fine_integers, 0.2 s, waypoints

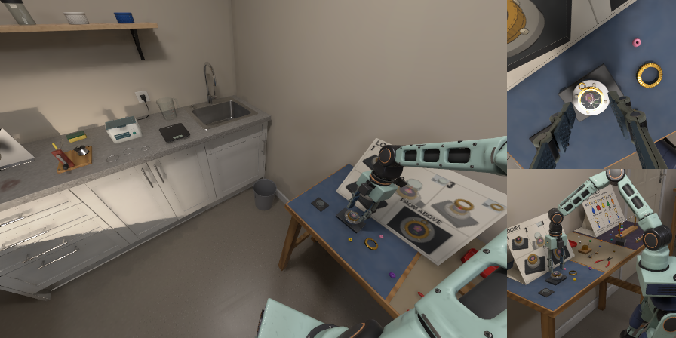R 516 -88 77, 0 0 -100, -79 -61 0, 53. Base. Camera -2 165 665, 69 27 -67, 36 -93 0
51615,-8768,7712,28213,-13803,-16,5317,0,0,0

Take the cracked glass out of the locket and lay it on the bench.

51708,-8731,6812,28215,-13802,-11,4317,-6,5,-1
